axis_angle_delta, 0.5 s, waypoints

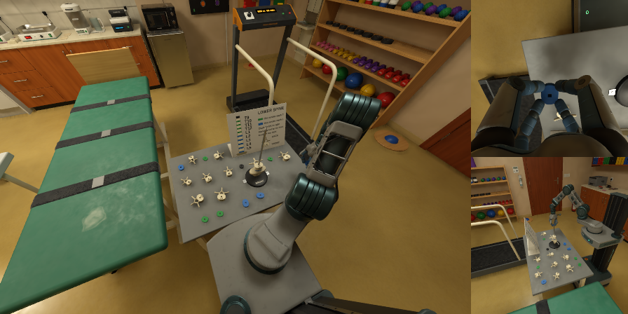R 352 -464 120, 0 -1 -100, 79 61 0, 34, tips 0 -25 157, 27 0 157, 0 28 157, -28 0 156. Base. Head -22 52. Camera 10 135 855, 58 -23 -78, -37 -93 0

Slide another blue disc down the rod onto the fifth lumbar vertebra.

position: 0.4 1.6 10.1; rotation: 0.02 0.02 1.00 20.8; gripper: 1.9; thumb: 0.0 1.2 -0.5; index: -1.9 0.0 -0.8; middle: 0.1 -2.0 -0.8; ring: 1.7 0.0 -0.7
base: 0.0 0.0 0.0
